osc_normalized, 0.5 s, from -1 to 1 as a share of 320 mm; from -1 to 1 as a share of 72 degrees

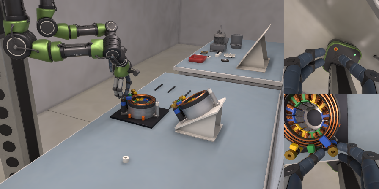R 446 -135 905, 0 0 -100, -49 -87 0, 23, tips 0 -21 146, 12 19 147, -12 19 146. L 363 259 892, 0 0 -100, 22 -98 0, 26, tips 0 22 146, 12 -21 147, -12 -21 147. Base. Camera 524 -1247 1365, 0 92 -38, 100 0 0

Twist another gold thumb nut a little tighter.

[0.021, -0.022, 0.055, 0.000, 0.001, 0.007, 0.68, 0.000, 0.000, 0.000, 0.000, -0.003, 0.000, 0.000, -0.005, 0.000, 0.073, -0.214, 0.031, -0.005, 0.007, -0.035, 0.59, 0.000, 0.000, 0.000, 0.000, 0.000, 0.000, 0.000, 0.000, 0.000, 0.000, 0.000, 0.000]
